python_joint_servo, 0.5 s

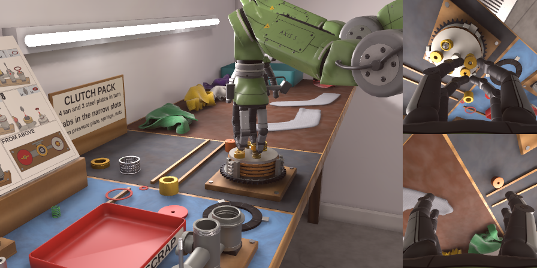R joints 22 -31 79 63 123 144 49, 415 -337 141, 0 0 -100, 63 78 0, 126, tips 18 -74 147, 18 74 146, -18 74 146, -18 -74 147. L joints -36 -29 74 60 50 -133 19, 378 -22 102, -1 0 -100, -39 92 0, 21, tips 19 19 147, 18 -18 147, -18 -7 143, -18 7 143. Torso joints 781. Base. Camera 248 833 391, 25 -92 -29, -96 -26 -1
right.servo_j([0.393, -0.535, 1.372, 1.102, 2.145, 2.516, 0.861])
right.gripper.move(0.126)
right.move_thumb(0.018, -0.074, 0.147)
right.move_index(0.018, 0.074, 0.146)
right.move_middle(-0.018, 0.074, 0.146)
right.move_ring(-0.018, -0.074, 0.147)
left.servo_j([-0.633, -0.498, 1.295, 1.040, 0.865, -2.328, 0.329])
left.gripper.move(0.021)
left.move_thumb(0.019, 0.019, 0.147)
left.move_index(0.018, -0.018, 0.147)
left.move_middle(-0.018, -0.007, 0.143)
left.move_ring(-0.018, 0.007, 0.143)
torso.move(0.781)
base.move(0.000, 0.000, 0.000)

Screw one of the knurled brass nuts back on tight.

right.servo_j([0.393, -0.536, 1.373, 1.103, 2.145, 2.517, 0.861])
right.move_middle(-0.018, 0.073, 0.147)
left.servo_j([-0.627, -0.558, 1.369, 1.003, 0.837, -2.284, 0.650])
left.gripper.move(0.028)
left.move_thumb(0.019, 0.022, 0.147)
left.move_index(0.018, -0.022, 0.147)
left.move_middle(-0.018, -0.019, 0.146)
left.move_ring(-0.018, 0.020, 0.146)
